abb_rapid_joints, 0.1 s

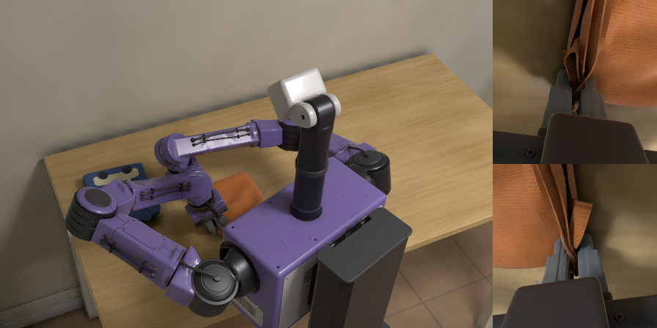R joints 74 14 98 84 -54 -140 -43, 483 -43 18, -7 -28 -96, 25 93 -29, 12. L joints 110 26 61 120 -63 -56 85, 354 -10 19, -7 -29 -96, -25 -92 29, 12. Torso joints 669. Base. Camera -578 781 1466, 51 -49 -70, -67 -74 3
T_ROB_R: MoveAbsJ [74.2,13.7,98.3,83.5,-53.7,-140.4,-43.1], vmax, fine, tool0;
T_ROB_R: g_MoveTo 11.9;
T_ROB_L: MoveAbsJ [109.8,25.8,60.6,120.1,-62.9,-55.5,84.5], vmax, fine, tool0;
T_ROB_L: g_MoveTo 11.8;
Set_torso [669.0];
Set_base [0.0,0.0,0.0];

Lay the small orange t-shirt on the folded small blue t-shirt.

T_ROB_R: MoveAbsJ [74.2,14.1,98.0,83.7,-53.5,-140.2,-43.3], vmax, fine, tool0;
T_ROB_R: g_MoveTo 9.7;
T_ROB_L: MoveAbsJ [109.5,25.0,60.6,119.5,-62.6,-55.6,84.6], vmax, fine, tool0;
T_ROB_L: g_MoveTo 9.3;
